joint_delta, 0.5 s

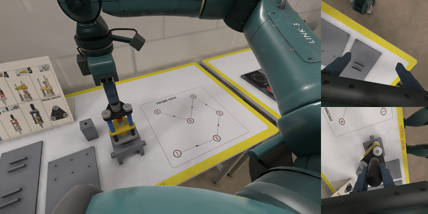R joints 109 23 -94 98 107 -91 -12, 428 -49 1097, 0 0 -100, -100 6 0, 28. L joints 93 96 -99 136 -94 86 -123, 278 360 967, 0 -1 -100, -29 96 0, 110. Torso joints 427. Base. Head -26 46. Camera 103 -35 1356, 63 -30 -72, -43 -90 0

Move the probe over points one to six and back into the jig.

R491502496507492508504472 L500501500501499499500500
